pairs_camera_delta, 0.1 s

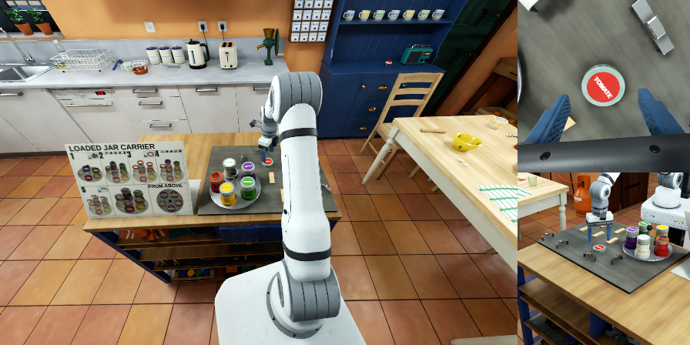R 45 -88 921, 0 68 74, 49 -64 59, 75. Camera 686, 0 -68 -73

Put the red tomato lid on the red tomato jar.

position x=-1 y=+9 z=+9 rotation rx=+0.1 ry=+0.0 rz=+0.0
